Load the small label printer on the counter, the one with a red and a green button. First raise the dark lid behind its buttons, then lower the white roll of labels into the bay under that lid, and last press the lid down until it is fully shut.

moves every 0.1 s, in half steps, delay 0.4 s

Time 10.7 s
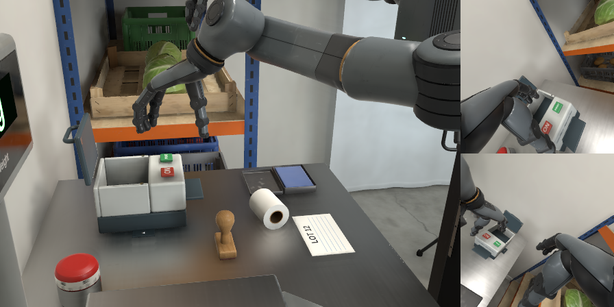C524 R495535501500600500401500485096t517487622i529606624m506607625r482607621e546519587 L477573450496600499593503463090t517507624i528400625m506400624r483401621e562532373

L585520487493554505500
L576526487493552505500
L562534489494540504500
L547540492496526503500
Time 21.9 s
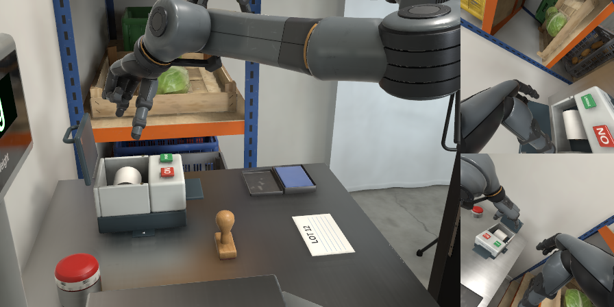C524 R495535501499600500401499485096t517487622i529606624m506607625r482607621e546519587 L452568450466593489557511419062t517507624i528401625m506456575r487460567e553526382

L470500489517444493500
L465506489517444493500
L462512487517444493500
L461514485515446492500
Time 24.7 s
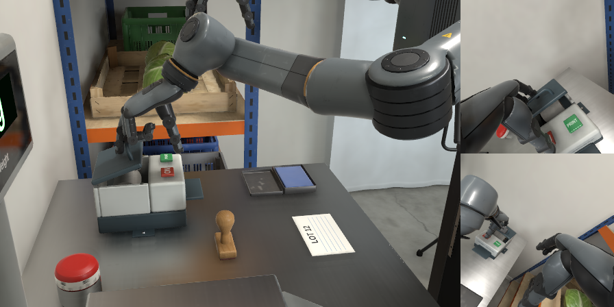C524 R495535501499600500401500485096t517487622i529606624m506607625r482607621e546519587 L463584448499600500599501515062t517507624i528400625m506456575r487460567e553540388

hold
L500504500499500497500
L500504500
hold
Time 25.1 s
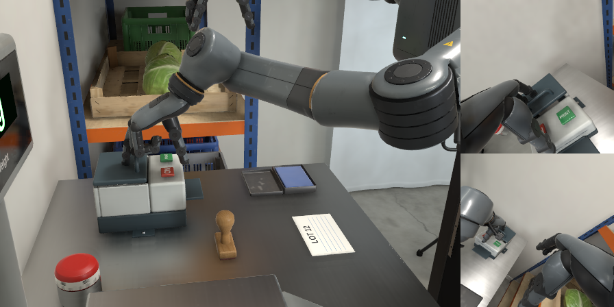C524 R495535501499600500401500485096t517487622i529606624m506607625r482607621e546519587 L465589449499600500599501515062t517507624i528400625m506456575r487460567e555543388

L500502500
L498486499i500502500
L498466499
L498444499
L503432499i500499500
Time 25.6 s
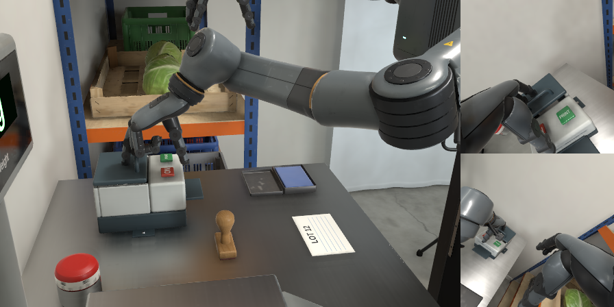C524 R495535501499600500401499485096t517487622i529606624m506607625r482607621e546519587 L465589449499600500599501515062t517507624i528400625m506456575r487460567e555543388

L521430499499500502500e501472480
L544434498499500506500e512476468
L565442495499500506500
L579448495499500506500
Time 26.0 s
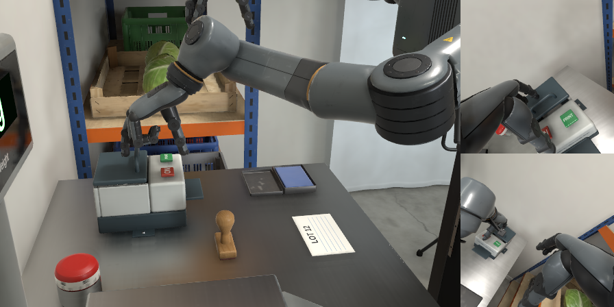C524 R495535501500600500401500485096t517487622i529606624m506607625r482607621e546519587 L464582448500600500599500515061t517507624i528402625m506456575r487460567e554541387

L584452493499500506500
L583454495498500508500
L566464498497500505500
L546474499499500502500
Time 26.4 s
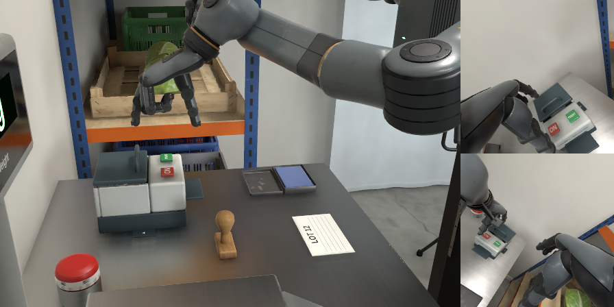C524 R495535501500600500401500485096t517487622i529606624m506607625r482607621e546519587 L473568448496600499599504515062t517507624i528401625m506456575r487460567e557536381

L523486498500500500500
L509496500
hold
hold
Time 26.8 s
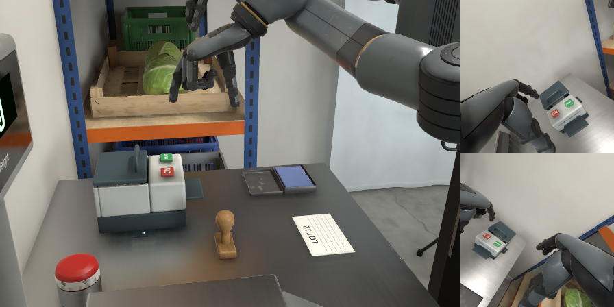C524 R495535501499600500401499485096t517487622i529606624m506607625r482607621e546519587 L491557447490599499598511515062t517507624i528401625m506456575r487460567e564535373

hold
hold
hold
hold
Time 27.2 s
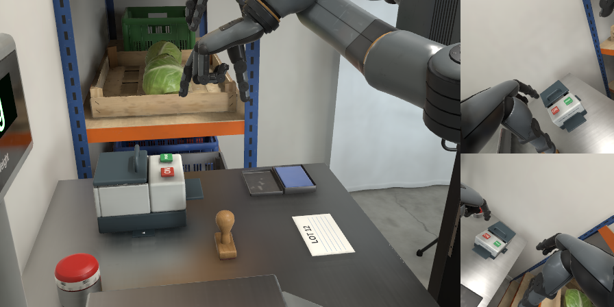C524 R495535501500600500401500485096t517487622i529606624m506607625r482607621e546519587 L493556447490599499598511515062t517507624i528401625m506456575r487460567e564535372

hold
hold
hold
hold
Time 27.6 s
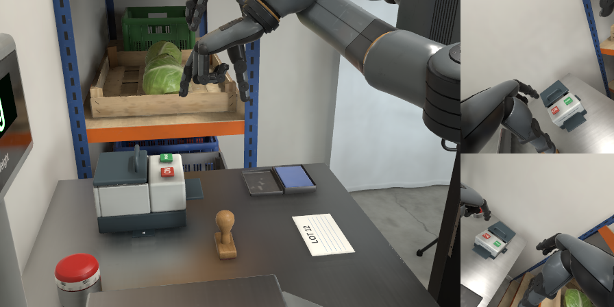C524 R495535501499600500401499485096t517487622i529606624m506607625r482607621e546519587 L493556447490599499598510515062t517507624i528401625m506456575r487460567e564535372

hold
hold
hold
hold
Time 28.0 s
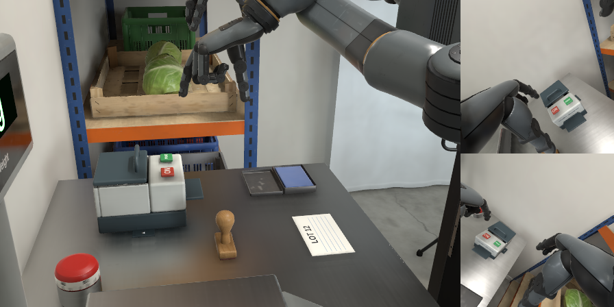C524 R495535501499600500401500485096t517487622i529606624m506607625r482607621e546519587 L493556447490599499598510515062t517507624i528401625m506456575r487460567e564535372

done
